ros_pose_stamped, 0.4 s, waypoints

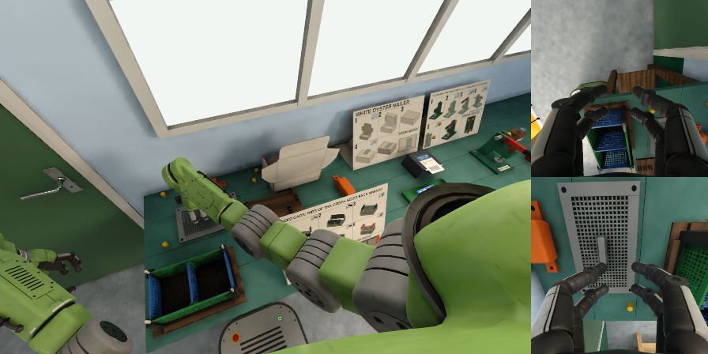R 550 85 928, 1 0 -100, -100 0 -1, 34, tips 19 -25 146, 18 25 147, -18 25 146, -18 -25 146. L 404 455 1032, 0 0 -100, 98 -19 0, 34, tips 19 25 147, 18 -25 147, -18 -25 147, -18 25 147. Base. Head -20 53. Camera 99 -20 1679, 56 -21 -80, -34 -94 0
right_pose: {position: {x: 0.5504, y: 0.0853, z: 0.9280}, orientation: {x: -0.708, y: 0.706, z: -0.002, w: 0.002}}
right_gripper: {position: 0.0337}
right_thumb: {thumb_x: 0.0187, thumb_y: -0.0247, thumb_z: 0.1462}
right_index: {index_x: 0.0184, index_y: 0.0250, index_z: 0.1466}
right_middle: {middle_x: -0.0184, middle_y: 0.0249, middle_z: 0.1462}
right_ring: {ring_x: -0.0184, ring_y: -0.0249, ring_z: 0.1461}
left_pose: {position: {x: 0.4042, y: 0.4546, z: 1.0320}, orientation: {x: 0.770, y: 0.638, z: 0.000, w: 0.000}}
left_gripper: {position: 0.0340}
left_thumb: {thumb_x: 0.0185, thumb_y: 0.0252, thumb_z: 0.1467}
left_index: {index_x: 0.0184, index_y: -0.0248, index_z: 0.1469}
left_middle: {middle_x: -0.0184, middle_y: -0.0249, middle_z: 0.1469}
left_ring: {ring_x: -0.0184, ring_y: 0.0250, ring_z: 0.1465}
base: {forward: 0.0000, left: 0.0000, turn_left: 0.000}
head: {pan: -0.350, tilt: 0.932}

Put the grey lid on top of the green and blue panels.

right_pose: {position: {x: 0.5537, y: 0.0841, z: 0.9261}, orientation: {x: -0.709, y: 0.706, z: 0.001, w: 0.001}}
right_gripper: {position: 0.0338}
right_thumb: {thumb_x: 0.0187, thumb_y: -0.0248, thumb_z: 0.1462}
right_index: {index_x: 0.0184, index_y: 0.0252, index_z: 0.1466}
right_middle: {middle_x: -0.0184, middle_y: 0.0250, middle_z: 0.1461}
right_ring: {ring_x: -0.0184, ring_y: -0.0250, ring_z: 0.1461}
left_pose: {position: {x: 0.4075, y: 0.4528, z: 1.0316}, orientation: {x: 0.770, y: 0.638, z: -0.001, w: -0.002}}
left_gripper: {position: 0.0344}
left_thumb: {thumb_x: 0.0185, thumb_y: 0.0258, thumb_z: 0.1467}
left_index: {index_x: 0.0184, index_y: -0.0252, index_z: 0.1465}
left_middle: {middle_x: -0.0184, middle_y: -0.0255, middle_z: 0.1461}
left_ring: {ring_x: -0.0184, ring_y: 0.0258, ring_z: 0.1467}
base: {forward: 0.0379, left: -0.0138, turn_left: 0.000}
